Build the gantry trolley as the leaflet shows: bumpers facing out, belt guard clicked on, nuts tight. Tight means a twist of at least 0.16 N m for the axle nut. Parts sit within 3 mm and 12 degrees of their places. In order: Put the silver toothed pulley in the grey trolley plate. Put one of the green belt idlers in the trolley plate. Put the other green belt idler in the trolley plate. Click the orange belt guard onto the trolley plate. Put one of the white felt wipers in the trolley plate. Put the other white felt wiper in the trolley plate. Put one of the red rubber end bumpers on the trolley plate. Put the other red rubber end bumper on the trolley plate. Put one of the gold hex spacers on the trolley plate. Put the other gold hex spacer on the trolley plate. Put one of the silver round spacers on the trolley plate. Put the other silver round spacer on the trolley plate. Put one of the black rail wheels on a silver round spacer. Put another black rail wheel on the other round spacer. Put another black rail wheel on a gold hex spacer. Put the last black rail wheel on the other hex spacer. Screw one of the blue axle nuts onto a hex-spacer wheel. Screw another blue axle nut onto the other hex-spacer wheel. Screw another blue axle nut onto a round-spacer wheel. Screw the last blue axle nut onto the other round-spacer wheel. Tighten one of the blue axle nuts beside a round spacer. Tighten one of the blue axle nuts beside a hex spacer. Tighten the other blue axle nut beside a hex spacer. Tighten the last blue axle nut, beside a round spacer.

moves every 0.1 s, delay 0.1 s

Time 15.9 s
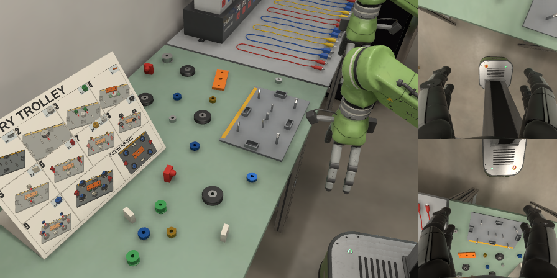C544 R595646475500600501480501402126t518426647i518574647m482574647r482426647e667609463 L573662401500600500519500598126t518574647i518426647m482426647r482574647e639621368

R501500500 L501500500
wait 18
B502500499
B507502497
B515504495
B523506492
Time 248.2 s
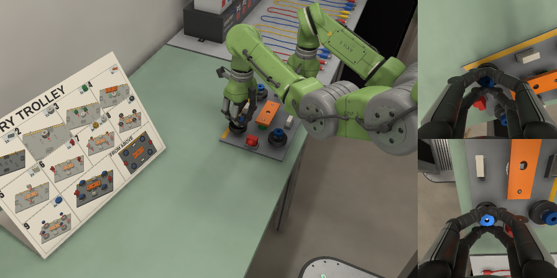C544 R569682489500600500416500554000t519495645i518505645m482503645r482497646e625636438 L522683461500600500582500557000t520503643i518496645m482497645r482504647e560618394

R501499496499552500500 L500499500500552500500
R500499496499510500500t499503498i500493496m500490494r500509494 L500499500501510500500t499498498i500509494m500509495r500488492
R500499496500466500500t499492501i500504500m500503498r500495499 L500499499501465500500t499507501i500496499m500495500r500502497
R500499496500445500500t499485503i500512502m500513501r500486501 L500499499500444500500t499513503i500486502m500486502r500513500
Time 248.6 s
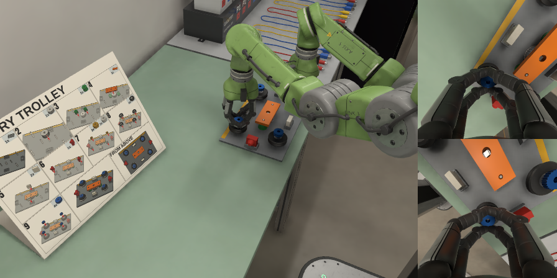C544 R569683488501600500435500576000t519498643i518505644m482504645r482497644e625637438 L522683461500600500595500530000t519505644i518498644m482497644r482503645e560618394

R499499496499440500500t499484503i500513503m500515502r500484502 L500498499500439500500t499514503i500483503m500484502r500515501
R499499496499439500500t499488502i500513502m500515502r500484502 L500497500501439501500t499512502i500483503m500484502r500515502
R499500497500439500500t500496500i500507501m500511501r500492501 L500499499500439500500t500504501i500491502m500492501r500509501
R499499498500440501500i500502500m500504500r500499500 L501499498500440500500i500498500m500499500r500502500
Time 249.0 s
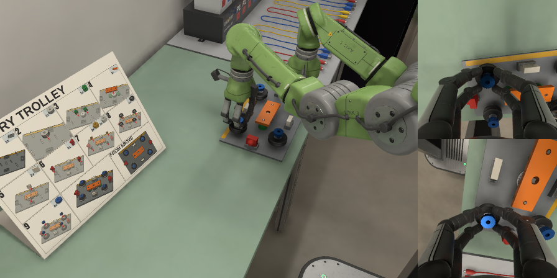C544 R568683488501600500400501496022t518481647i518519647m482519646r482480646e625635438 L522683462500600499535501594024t518520647i518480647m482480646r482519647e560618394

R500499498500440500500t500502500i500499500m500499500r500502500 L501499499500440500500t500498500i500502500m500502500r500499500
R502499499500440500500i500498500m500497500 L502500499500440500500r500498500
R502499499500440500500m500497500 L501499499500440501500r500498500
R501498499500441500500 L501500498500441500500
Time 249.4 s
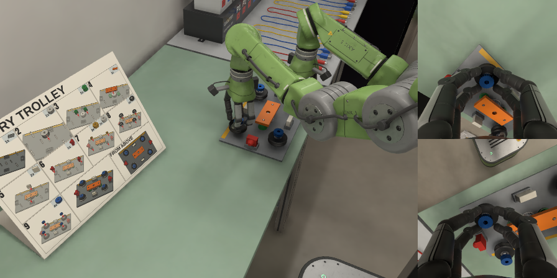C544 R568683487500600500441500419019t518483646i518518647m482518646r482482646e626633437 L522683462500600499449500586020t518518647i518482647m482482646r482518647e560619394

R500499498500441500500 L501499498500440500500
R500499498500440501500 L500499498500440500500
R501499498500440501500 L500499499500440500500
R501499499501440500500 L501499499500440500500
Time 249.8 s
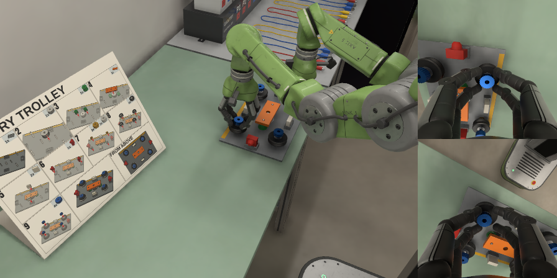C544 R568682487500600500526500403019t518483647i518518647m482518646r482482646e626630437 L522683462500600500401500514020t518518647i518482647m482482646r482518647e560619394

R501499499501440500500 L501499499500441500500
R501499499500441500500 L501499499500441500500
R501499499500441500500 L501499499500440500500
R501499499500440500500 L500499499500440500500
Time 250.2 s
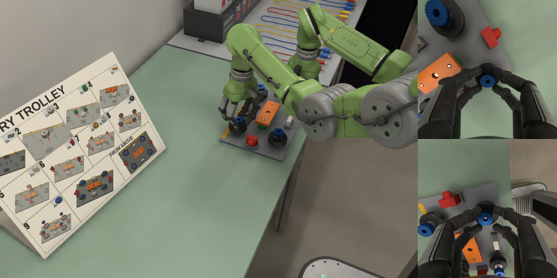C544 R568682487500600500586500450019t518483647i518518647m482518646r482482646e627628437 L522683462501600500420500440020t518518647i518482647m482482646r482518647e560620394

R501499499500440501500 L499499499500440500500
R501499500500441501500 L500499499500440500500
R501499500500441500500t500503500i500497500m500498500r500502500 L501500499500441500500t500496500i500503500m500502500r500497500
R500499500501440500500t500505500i500495500m500496500r500504500 L501499499500441501500t500494500i500505500m500504500r500495500
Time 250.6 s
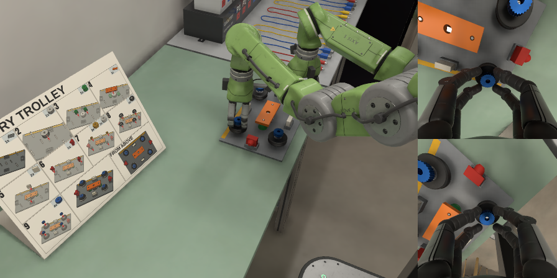C544 R569682487500600499589501546018t518483647i518517647m482517646r482483646e627624437 L522683462501600500508500400019t518517647i518483647m482483646r482517647e560620395

R500500499500440500500t500505500m500496500r500504500 L500499498500440501500t500494500i500505500m500504500r500495500
R500499499500440500500t500505500i500495500m500496500r500504500 L500499498501440500500t500494500i500505500m500505500r500495500
R500499499500444500500t500505500i500499500m500496500r500504500 L500499498501444500500t500494500i500505500m500505500r500495500
R500499498500465500500t500499500i500501500m500496500r500504500 L500499499500465500500t500500499i500505500m500505500r500495500
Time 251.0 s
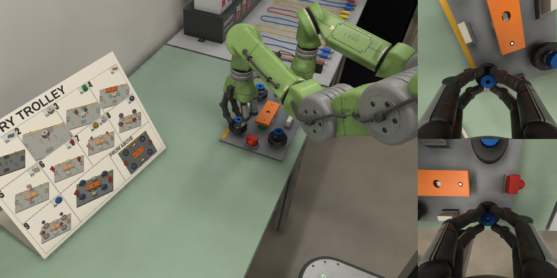C544 R569682488500600499521501598008t518490647i518513647m482513646r482487646e627621437 L522683462500600500582500443006t518510647i518488647m482488646r482511647e560620394

Rt500498500m500495500r500505500 Lt500501499i500506500m500505500r500495500
Rm500495500r500505500 Li500506500m500505500r500494500
Rm500501500r500505500 L501499499501500500500m500505500
Rm500501500r500505500 Lt500497499i500505497m500504498r500494497
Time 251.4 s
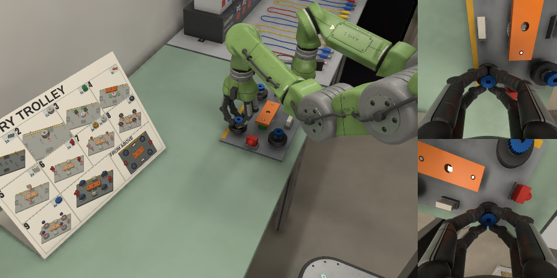C544 R569682488501600499510501599011t518488647i518515647m482510647r482493647e627621437 L522682462500600500588500452002t519511647i518493648m482492647r482509648e560620395

Rt500506498i500491497m500492497r500506497 Lt500491497i500512494m500511494r500487493
Rt500511495i500484493m500484493r500512493 Lt500486494i500519489m500519490r500479489
R501499499500504501500t500514494i500479491m500479490r500516490 L501499499500504500500t500488495i500516492m500516492r500482491
R501499499500525501500m500480490r500516491 L501498499500525500500t500492496i500514493m500513494r500485493
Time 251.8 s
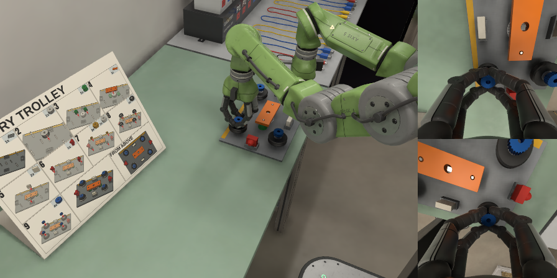C544 R569682488500600499511501599000t518494644i518509645m482508646r482496645e627621437 L522683462500600500587500451000t519505645i518498645m482495645r482506646e560620394

R501499498500547500500 L501498499500547500500
R501499497500558500500 L501498498500558500500t499493497i500514493m500512494r500484492
R502499497500560500500r500516492 L501498498500560500500t499491496i500515492m500514493r500482490
R502499497500560500500 L501499498501560500500i500516491m500514492r500481490
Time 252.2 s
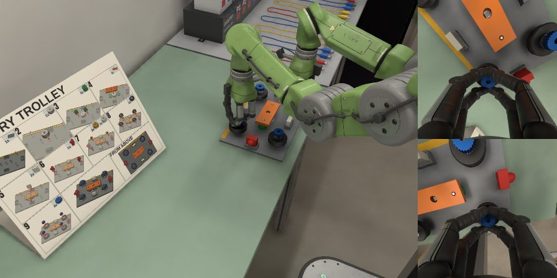C544 R569683487499600500579501562000t519495644i518506644m482507646r482496645e627624437 L522683462500600500526500403000t520504645i518498645m482498644r482505646e560620395

R502499496500560499500t499509496m500481491 L501499498501560500500t499491495i500517490m500515492
R502499495500561499500i500488494 L500499497500560500500
R501499495500561500500m500481490r500517491 L500499498500560501500i500517491
R501499495500560500500m500480490r500518491 L499499498500560500500t499491496
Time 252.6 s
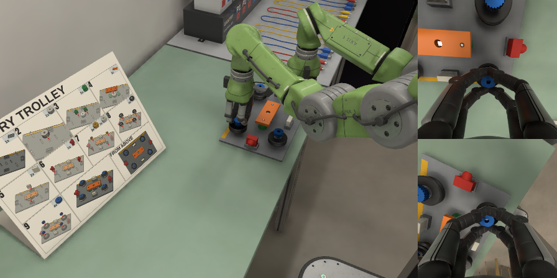C544 R569683487499600500597501477000t519497644i518503644m482506646r482495645e627627437 L522683462500600500441500419000t520504644i518498645m482498644r482505646e560620394

R501499495500560500500t499508496 L499499498500560500500r500480489
R500499495500561500500 L499499498500560500500
R500500496499561500500i500489494r500519490 L499499498500560500500
R500499496499560500500 L499499498501560500500
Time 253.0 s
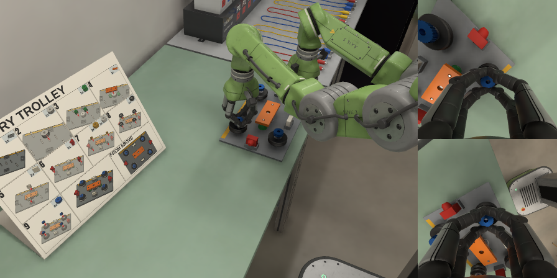C544 R568683487499600501553501415000t519495645i518502643m482505646r482495646e627630437 L523683462501600499401501485000t520503644i518497646m482498644r482505646e560619394

R500499496500560499500 L499499499501560500500i500519489
R500500497500560499500 L499499498500559501500
R501500497499561500500 L499499498500559501500r500481490
R501500497499561500500 L499499499501560500500
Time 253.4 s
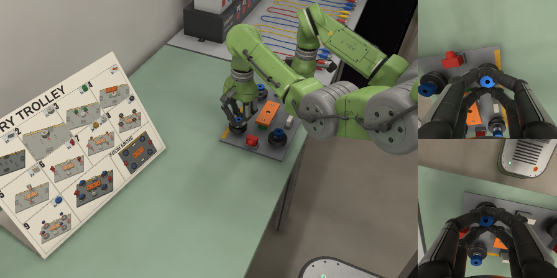C544 R567683488500600501467501406000t519494645i518502643m482505646r482495646e626633437 L522683462500600499426501568000t520503644i518496646m482498644r482504646e560618394

R501500497500560500500e499503501 L499499499501560500500
R501500497500560500500 L499499498500560500500t499492496
R501500496499561500500 L499499498500560500500
R502500496499561500500 L499499499501560500500
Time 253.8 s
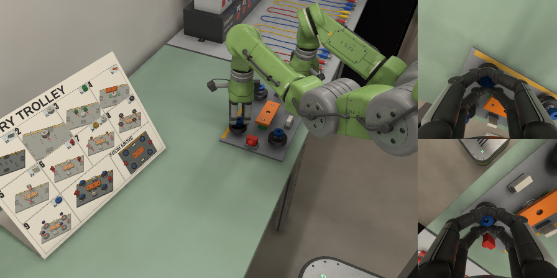C544 R568683489500600501403500477000t519495645i518502643m482505646r482495646e625635438 L522683461500600499518501598000t520503644i518496646m482498645r482504646e560616394

R502500496499561500500 L499499499501560500500
R501500496499560500500 L499499499501560500500
R500500496499560500500t499509496 L499499500501560500500
R500499496500561500500 L499499500500560500500
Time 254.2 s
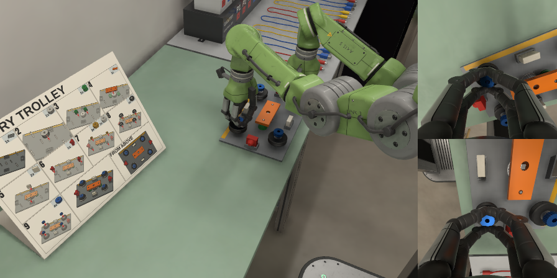C544 R569683489500600500415500553000t519497644i518503643m482503645r482498645e625637438 L522683461500600500582500557000t520503644i518496646m482498644r482504646e560616394

R500499496500552500500t499508496m500483491 L499499500500552500500i500519490
R500500496499510500500t499502498i500494497m500489494r500508495 L499499500501510500500t499497498i500512494m500508496r500488493
R500500496499466500500t499492501i500505501m500502499r500495500 L500499499501465500500t499507501i500497499m500495500r500501498
R500499496500445500500t499485503i500513503m500512501r500485502 L500498499500444500500t499513502i500486501m500485502r500512500
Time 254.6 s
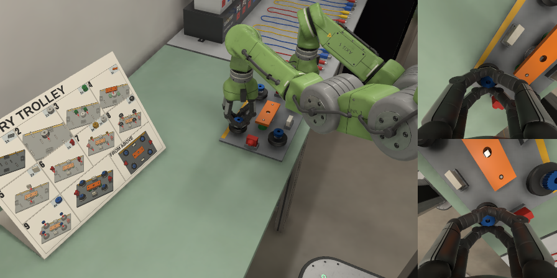C544 R569683488501600500434501575000t519497644i518505644m482504645r482498644e625638438 L522683461500600500595500530000t519505644i518499645m482497644r482504645e559615394

R499499496500440500500t499484503i500514503m500515502r500484502 L501498500500440500500t499514502i500483502m500484502r500515501
R499499496500439500500t500488502i500512502m500516502r500485502 L500498500500439501500t499511502i500483502m500484503r500515502
R499499496500439500500t500496500m500512501r500493501 L500499499500439500500t500504501i500491501r500510501
R500499498500440500500t500501500i500501500m500504500r500498500 L501500498500439500500t500499500i500498500m500498500r500502500
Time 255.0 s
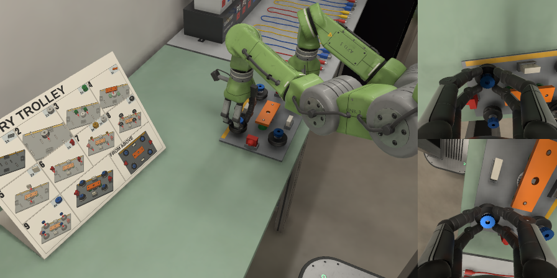C544 R568683488501600500400501495022t518480647i518519647m482520647r482481647e625636438 L522683462500600499536501593023t518519647i518481647m482480647r482520647e559616395

R501499498500441500500t500502500m500499500r500501500 L502500498500440500500t500498500i500502500m500502500r500498500
R502499499500440500500i500498500m500497500 L502499499500440501500
R501499499500440500500m500497500r500502500 L501499499500440501500
R501500498500440500500 L500500498500440500500
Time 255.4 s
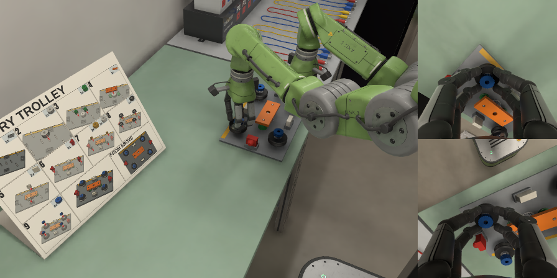C544 R568683487500600500441500419019t518482647i518518646m482519647r482482647e626634437 L522683462500600499449500586019t518517647i518482647m482482647r482518647e560617394

R500500498500440500500e501491499 L500499498500441500500
R500499499500440500500 L501499499500441500500
R501499499500441501500e499494501 L501499499501440500500e500508501
R502499499501441501500 L501500498500440500500
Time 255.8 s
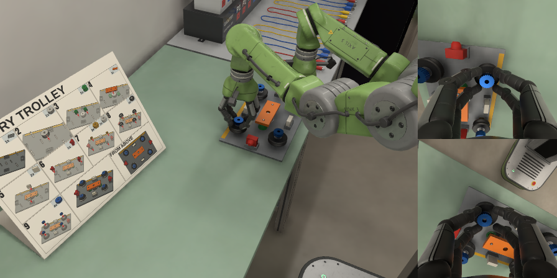C544 R568683487500600500527500404019t518482647i518518646m482518646r482482647e626631437 L522683462500600500401500514019t518517647i518482647m482482647r482518647e560618394

R502498499501440500500 L501499498500440500500
R501498499500440500500 L501498499500440500500
R501499499500440500500 L500499499500440500500
R501499499500441500500 L500499500500441500500
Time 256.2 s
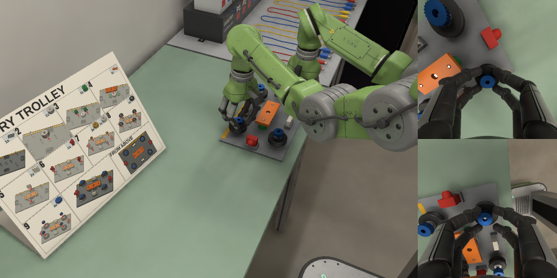C544 R569683487500600500592500461019t519482647i518518646m482518646r482483647e627628437 L522683462500600500428500431019t518517647i518482647m482482647r482518647e560620394

R500499499500441500500 L500499499500440500500
R500500500500440501500 L500499499500440500500
R500500500500440501500t500503500i500497500m500497500r500503500 L500500498500440500500t500496500i500503500m500503500r500497500
R500500499500440500500t500505500i500495500m500495500r500505500 L500499499501441500500t500494500i500505500m500506500r500495500
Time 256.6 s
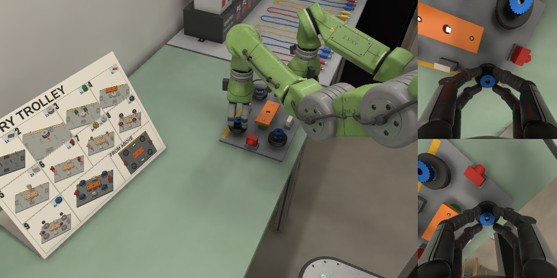C544 R569683487500600499588501547018t519483647i518517647m482517647r482483647e627625437 L522683462500600500509500400018t518516647i518483647m482483647r482517647e560620395

R500499499501440500500t500505500r500505500 L500499498500441500500t500494500i500505500r500495500
R500499499500441500500t500505500i500495500m500495500r500505500 L500499499500440500500t500494500i500505500m500506500r500495500
R500499498500445500500t500505500i500500499m500495500r500505500 L500499499500444501500t500496500i500505500m500506500r500495500
R500499499500465501500t500505500i500501500m500495500r500505500 L500500499500465501500t500500499i500505500m500506500r500495500
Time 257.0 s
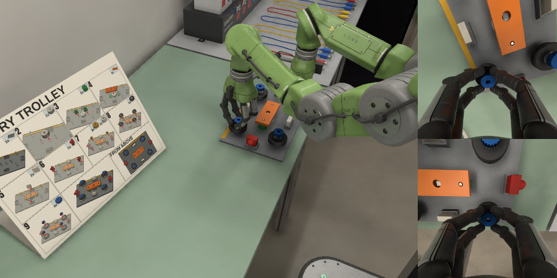C544 R569683487500600499521500598008t519489647i518513647m482512647r482489647e627622437 L522683462500600500582500443005t518510647i518489647m482490647r482511647e560620395

Rt500505500m500495500r500505500 Li500505500m500506500r500499500
R501499499500498500500t500505500m500501500r500505500 L500499499501498500500i500506500m500501500r500501500
Rt500503498i500494498m500495498r500505498 Lt500493498i500506497m500507496r500492497
Rt500506496i500489496m500490495r500509495 Lt500487496i500512494m500514493r500484493
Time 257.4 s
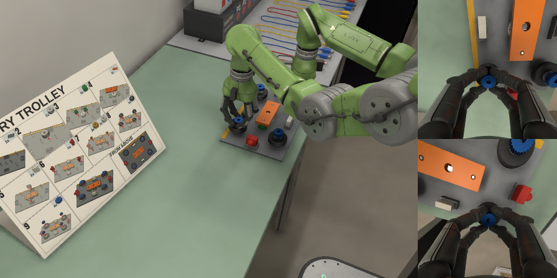C544 R569683487500600499509501600005t519493647i518514647m482510647r482494647e627622437 L521683462500600500588500452002t519511647i518494647m482493647r482510647e560620395

R500499499500505500500t500505497i500491497r500506496 L501499498500505500500i500512493m500514493
R500499499500525500500t500506497i500491496m500489495r500507496 L501498498500525500500
R501498498501547500500t499506497i500491496m500488495r500509495 L501498498500547500500t499494497i500510495m500513494r500486494
R501498498501558500500t499508496i500488495m500485494r500512494 L501498498500558500500t499494497i500511495m500514494r500485493
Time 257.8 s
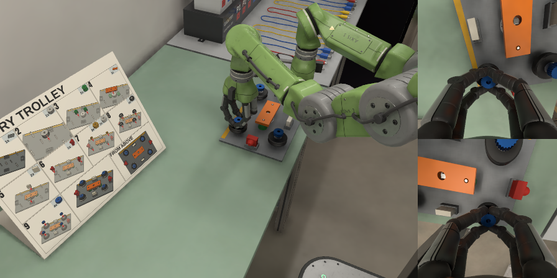C544 R569683487500600499544501590000t519495646i518510645m482508646r482495645e627623437 L522683462500600500565500424000t519503645i518497645m482495646r482508646e560620394

R501499498500560500500t499510495i500487494m500484492r500514493 L501498497500560500500t499493497i500513494m500516493r500483492
R502499497500560500500t499510495i500486493m500483491r500515492 L501498497500560500500t499492496i500514493m500517491r500481491
R502499497500560500500t499511495i500486493m500482491r500516492e500504500 L500498497500560500500t499491495i500516491m500519490r500480490
R502498496500560500500i500488494m500482491e500500500 L500499497500560500500i500517491e499498501
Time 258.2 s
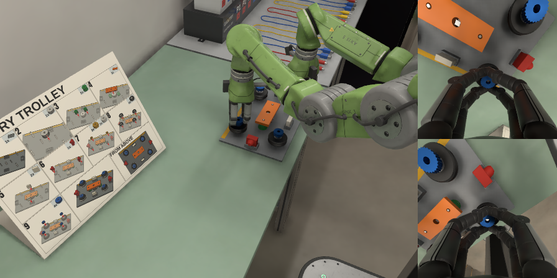C544 R569683487499600500598501522000t519498644i518505644m482507645r482496645e627626437 L522683462500600500481500402000t519502644i518496645m482496646r482507646e560619394

R501498495500560500500e500505500 L500499497500560500500r500480490e499499501
R501499495500560500500t499509495i500488494m500482491r500517491 L500498497500559500500
R500499495500560500500t499510495r500518491 L500499497500559500500
R501499495500560500500 L499499498500560500500t499492496
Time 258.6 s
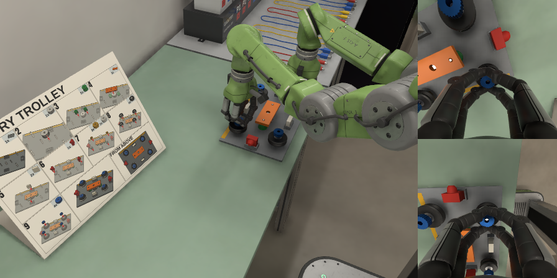C544 R568683487499600501578501437000t520497645i518505643m482506645r482495645e627628437 L522683462500600500412500453000t519501644i518495646m482496646r482507646e560619394

R500499495499560500500 L499499498500560500500
R500499496499559500500i500488494m500482491 L499499498500560500500
R500499496499559500500 L499499498500560500500
R500499496500560500500r500519490 L499499498500560500500
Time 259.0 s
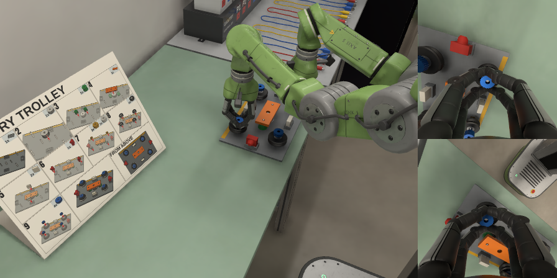C544 R568683487499600501500501400000t520496646i518505644m482505646r482494646e626632437 L522683462501600499408501540000t520501644i518494647m482496646r482507646e560618394

R500499496499560499500 L499498498501560500500
R501500497499560500500t499513493i500487494 L499498498501560500500i500519489
R501500497500560500500 L499499498500560500500
R501500496500560500500 L499498498500560501500
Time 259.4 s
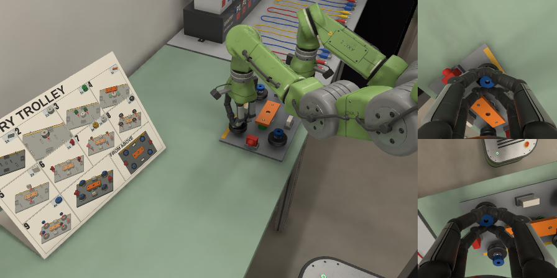C544 R568683488500600501422501438000t520495646i518506644m482505646r482495646e626634437 L522683462500600499474501597000t520501644i518494646m482498645r482505646e560617394

R501500496499560500500 L499498498501560501500
R501500496499560500500 L499498498501560500500
R501500496499560500500 L499499499500560500500
R501500495500560500500 L500499499500560500500
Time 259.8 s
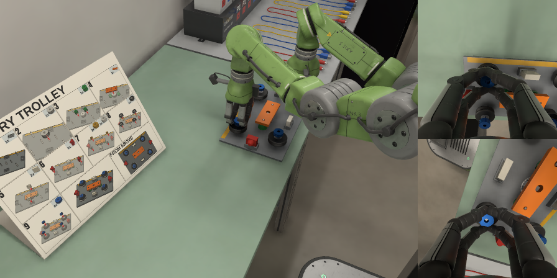C544 R568683489501600501401501511000t520495646i518506644m482506646r482495646e625636438 L522683461500600499550501587000t520501644i518494646m482499645r482506646e560617394

R502500495500560500500 L500498499501560500500
R501500495499560500500 L500498499501560500500
R501500495499552500500t499512494r500515492 L500498499500551500500i500518490m500515491
R500499496500510500500t499506496i500492496m500490494r500508495 L501498499500510500500t499498498i500512493m500508494r500488493
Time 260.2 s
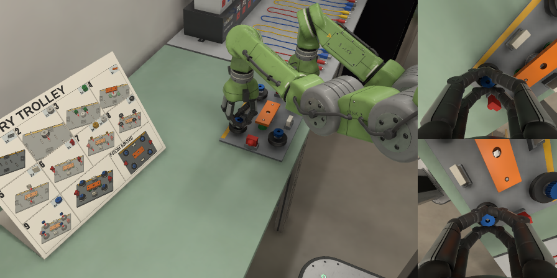C544 R569683488501600500446501584000t520496646i518506644m482505645r482499644e625638438 L522683461499600500599501517000t520501644i518494646m482499645r482506646e560615394

R500499496500465500500t499495499i500502500m500502499r500494500e501494499 L501498499500466500500t499508501i500498498m500494499r500501498
R499499496499444500500t499484502i500511502m500512501r500485502 L501498499501444500500t499515503i500489501m500485502r500511501
R499499496499439500500t499483503i500512503m500515502r500484502 L501498499501440500500t499516503i500485502m500484503r500514502
R499499496500438501500t499486503i500512503m500516503r500485503 L500498498500440500500t499513502i500485502m500485502r500514502
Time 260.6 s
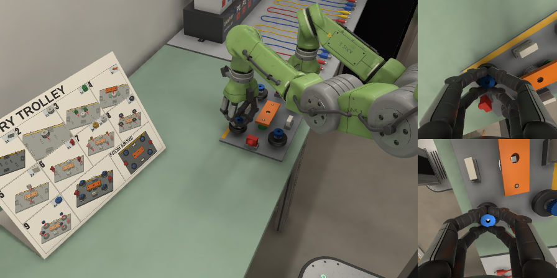C544 R569683488501600500409501541011t519486646i518513645m482511645r482487646e625636438 L522683462500600500573500569011t519514646i518488646m482488646r482513646e560615394

R499499496500438500500t500495501i500506502m500512502r500493501 L500500497500440500500t499504500i500492501m500491501r500507501
R500499497500439500500t500500501i500501500m500504500r500498500 L500500498500440500500i500498500m500498500r500502500
R501500499500440500500t500502500m500499500r500501500 L501500499500440500500t500498500i500502500m500501500r500499500
R501500499500441500500m500496500r500502500 L501499499500440500500m500502500
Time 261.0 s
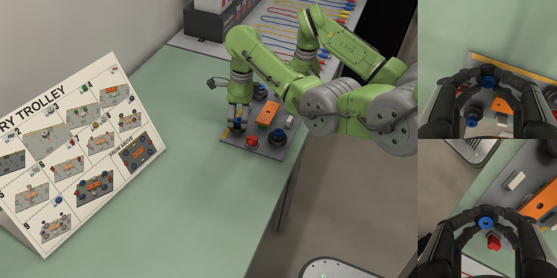C544 R568683487500600500407500462021t519481647i518519647m482521647r482481647e626635437 L522683461500600500502500600022t518519646i518480647m482480647r482519647e560616394

R501500499500441500500 L501499499500441500500
R500499499500440500500 L501499499500441500500m500501500
R500499498500440500500 L501499499500440500500
R501499498500440500500 L500499498500440500500
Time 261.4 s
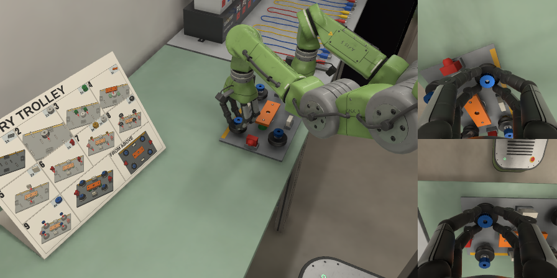C544 R568683487500600500471500404020t518482647i518518647m482518647r482482647e626633437 L522683462500600500424500565019t518518647i518482647m482482646r482518647e560617394

R502499499500440500500 L500499498500440500500
R501499500501440501500 L501499499500440500500
R501499500501441501500 L501499500500440500500
R502499499500441500500e500490500 L501499500500440500500e499506502
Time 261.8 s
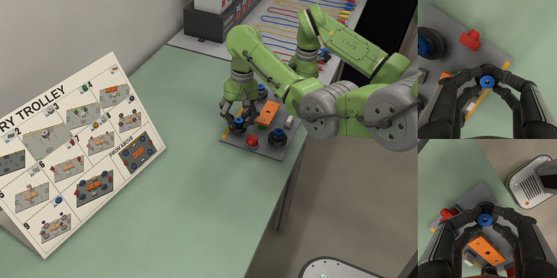C544 R568683487499600500566501425020t518482647i518518647m482518647r482482647e627630437 L522683462500600500405500469019t518518647i518482647m482482646r482518647e560618394

R501499499500440500500 L501499499500441500500
R501499499500440500500 L500499499500441500500
R500499499501440500500 L500499499500440500500
R500499499500441500500 L500500498500440500500
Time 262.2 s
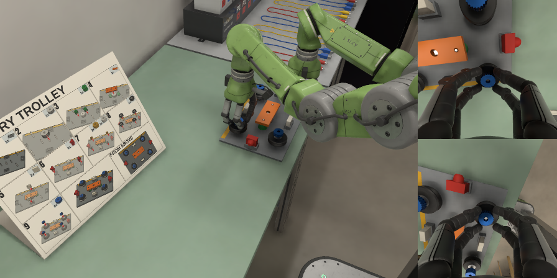C544 R569683487500600500600500505020t518482647i518518647m482517647r482482647e627626437 L522683462500600500464500407019t518518647i518482647m482482646r482518647e560619394

R500498499500441500500t500504500i500497500m500497500r500503500 L500499498500440500500t500497500i500503500m500502500r500497500
R500499499500440501500t500506500i500495500m500494500r500505500 L500499499500440500500t500495500i500505500m500505500r500495500
R500499499500440501500t500506500r500505500 L500499499501440500500t500495500r500495500
R500500499500440500500t500506500i500495500m500494500r500506500 L500499498501441500500t500495500i500505500m500505500r500495500
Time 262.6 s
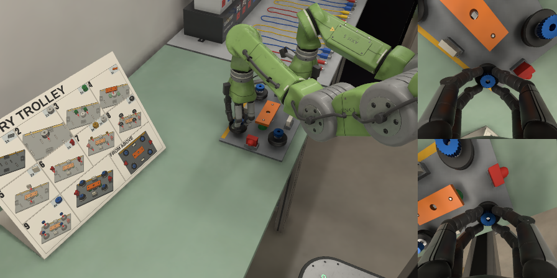C544 R569683487500600499568501574013t518487647i518516647m482514647r482485647e627624437 L522683462500600500541500409013t518514647i518485647m482485647r482515647e560619395

R500499499500444500500t500506500i500500499m500494500r500506500 L500500498500445500500t500495500i500505500m500505500r500495500
R500499498500466500500t500506500i500501500m500494500r500506500 L500500498500465500500t500495500i500505500m500505500r500495500
R500499498500488500500t500505500m500494500r500506500 Lt500500499i500505500m500505500r500494500
R500499499t500503498i500495499m500495498r500504498 L500499499500498500500t500501500i500505500m500505500r500494500
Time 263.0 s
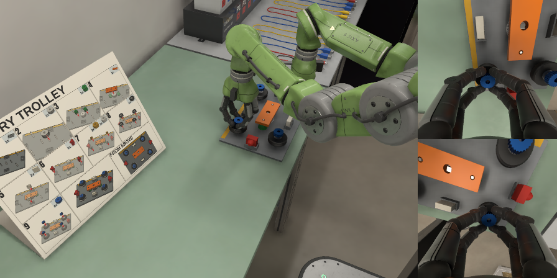C544 R569683487500600499510501599006t519493647i518515647m482509648r482492647e627621437 L522683462500600500588500452004t518510647i518490647m482490647r482510647e560620394

Rt500507495i500487495m500488493r500510494 L500499499t500496499i500504499m500503499r500496499
R500500499500504500500t500511493i500481492m500482490r500515491 L500499499500504500500t500491497i500509495m500509495r500490495
R500499499500523500500t500508496i500487495m500486493r500511495 L501499499501525500500t500487495i500515492m500514493r500485492
R501499498501544500500t499507497r500510495 L501499499501548500500
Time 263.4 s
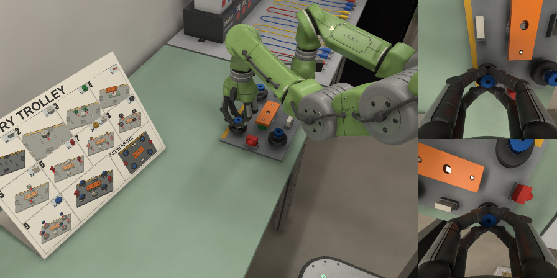C544 R569683488500600499516501599000t519497645i518509645m482507646r482496645e626621437 L522683462500600500584500446000t519507646i518494646m482494646r482507647e560620395

R501499498501554500500t499508497i500489495m500484492r500512494 L501498499500558500500t499490496i500513494m500513494r500486493
R502499498500556500500t499509496i500487494m500482491r500514493 L501498498500559501500t499492497i500513494m500515493r500484492
R502499497500556500500t499511495i500484493m500480490r500516492 L501498498501560500500t499492496i500515493m500517492r500482491
R502499496500556500500 L500498498500560500500t499491495i500516492m500518491r500480490
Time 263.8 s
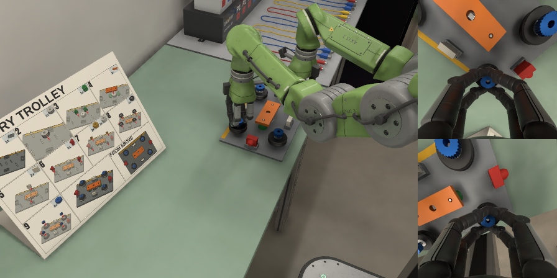C544 R569683487500600499587501549000t520500644i518506644m482506646r482495645e626625437 L522683462500600500504500400000t519503645i518496645m482495645r482506646e560620394

R502498496500555500500r500517491 L500499498500560500500t499490495i500517491
R502498495500555500500t499509495i500486493m500480490 L500498497500560500500
R501499495500556500500r500518491 L500498498500560500500
R501499495500556500500 L500499498500560500500
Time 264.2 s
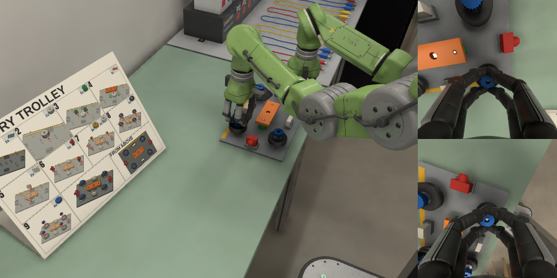C544 R568683487499600500598501479000t520498645i518506645m482506646r482495645e627627437 L522683462501600500432500427000t520502645i518496646m482495645r482506646e560619394

R501499495500556500500 L500499498501560500500m500518491
R500499495499552500500 L500499498501560500500
R500499495499532500500 L500500498500560500500t499491495
R501499496500512499500 L500500499500560501500r500480489
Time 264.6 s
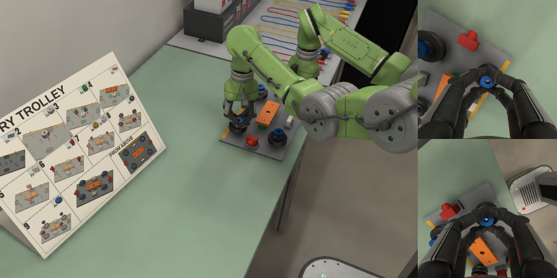C544 R568683487499600501553501415000t520496646i518506645m482505646r482494646e627630437 L522683462501600499402501519000t520501645i518495646m482495646r482506646e560618394

L500500499500560500500i500519490
L500500498500560500500
L500500498500560500500
L500500499500559500500
